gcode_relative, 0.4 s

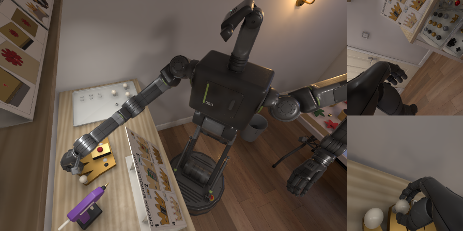R 553 -467 61, 1 1 -100, 53 -85 0, 27, tips 15 24 124, 24 66 126, 6 67 125, -9 40 58, -21 40 53. L 113 435 162, 35 27 -89, -77 63 -11, 60, tips 15 -9 124, 21 -84 125, 4 -84 125, -12 -85 122, -27 -84 111. Base. Camera 632 90 896, -58 -31 -75, -53 85 5

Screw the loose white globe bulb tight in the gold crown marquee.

T1 G91 G1 X0.1 Y1.4 Z-0.2 A-0.3 B0.2 C-23.7 S12.4
T1 M100 (ring) -0.3 1.3 -1.0
T1 M100 (little) -0.2 0.5 -0.9
T2 G91 G1 X0.9 Y0.5 Z-0.3
